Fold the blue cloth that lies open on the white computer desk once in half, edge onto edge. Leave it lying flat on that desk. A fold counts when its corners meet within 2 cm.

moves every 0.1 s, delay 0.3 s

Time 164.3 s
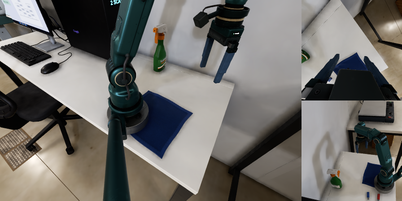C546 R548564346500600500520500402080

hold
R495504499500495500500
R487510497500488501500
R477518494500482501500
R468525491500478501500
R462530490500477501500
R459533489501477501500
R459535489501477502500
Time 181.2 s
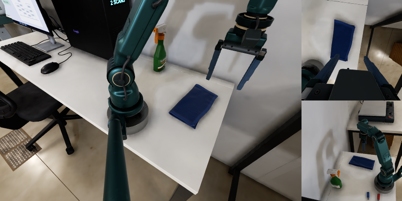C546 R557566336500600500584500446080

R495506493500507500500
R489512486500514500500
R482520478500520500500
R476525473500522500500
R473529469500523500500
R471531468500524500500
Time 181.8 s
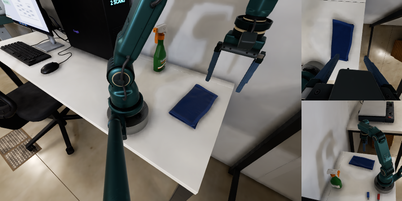C546 R554569333500600500578500437080

R472533468500524500500
R474536470500523501500
R478540474500523501500
R483543480499523501500
R490541487499523500500
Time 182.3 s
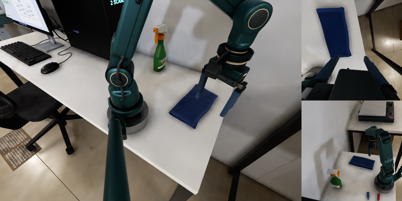C546 R544581321500600501554500416080

R495536493499522500500
R498528496500516500500
R500522496
R500516494
R501511491
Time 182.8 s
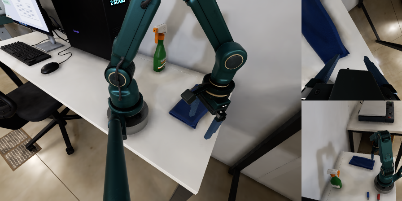C546 R539597315500600500525500403080

R501506487
R502503484
R502502482
R501501483499500500500
R501497485
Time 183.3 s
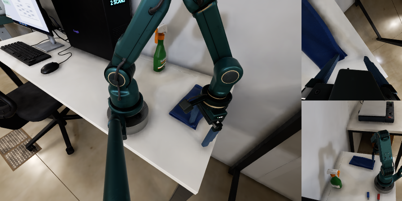C546 R539601311500600501523501403080

R501490488
R501478493
R503465499
R507455510
R513449520
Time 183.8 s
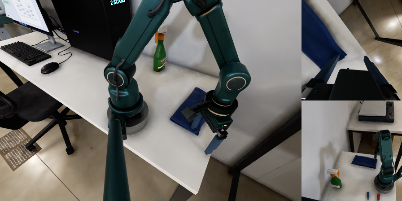C546 R540597306500600500523500403080

R518448530
R520450534
R518457533
R515466528
R510478519
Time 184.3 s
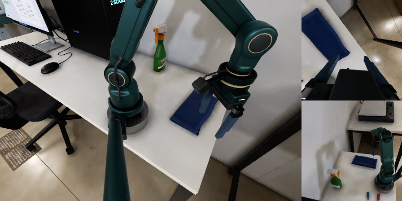C546 R545580313500600499523499403080

hold
hold
hold
hold
hold
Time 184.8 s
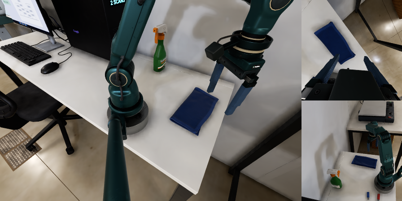C546 R549571320500600500523500403080

hold
hold
hold
hold
hold
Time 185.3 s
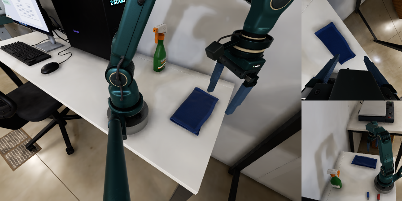C546 R549571321500600500523500403080

hold
hold
hold
hold
hold
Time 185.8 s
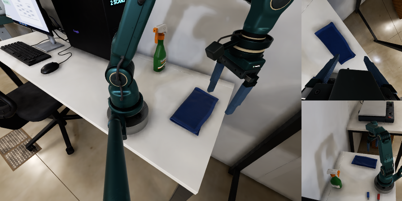C546 R549571321500600500523500403080

done
